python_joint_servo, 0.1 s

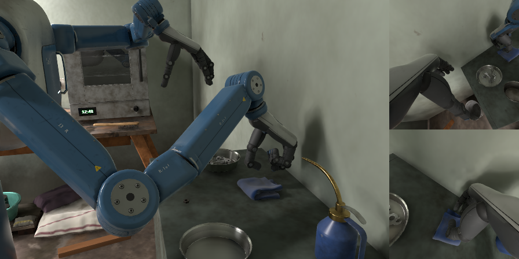R joints 41 28 -34 100 30 -95 37, 781 -198 53, -17 2 -99, 99 -3 -17, 18, tips 23 37 155, 25 91 157, 8 62 106, -14 57 94, -30 55 85. L joints 87 44 -73 133 61 -99 82, 601 114 286, 0 0 -100, -100 0 0, 136, tips 21 15 175, 30 -149 177, 6 -149 178, -18 -150 173, -40 -147 146. Torso joints 446. Camera 406 -1038 471, 18 94 -30, 98 -19 -2
right.servo_j([0.721, 0.483, -0.602, 1.740, 0.529, -1.659, 0.644])
right.gripper.move(0.018)
right.move_thumb(0.023, 0.037, 0.155)
right.move_index(0.025, 0.091, 0.157)
right.move_middle(0.008, 0.062, 0.106)
right.move_ring(-0.014, 0.057, 0.094)
right.move_little(-0.030, 0.055, 0.085)
left.servo_j([1.527, 0.772, -1.281, 2.319, 1.066, -1.732, 1.431])
left.gripper.move(0.136)
left.move_thumb(0.021, 0.015, 0.175)
left.move_index(0.030, -0.149, 0.177)
left.move_middle(0.006, -0.149, 0.178)
left.move_ring(-0.018, -0.150, 0.173)
left.move_little(-0.040, -0.147, 0.146)
torso.move(0.446)

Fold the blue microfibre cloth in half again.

right.servo_j([0.728, 0.478, -0.607, 1.719, 0.530, -1.660, 0.637])
right.gripper.move(0.011)
right.move_thumb(0.024, 0.043, 0.155)
right.move_index(0.024, 0.087, 0.156)
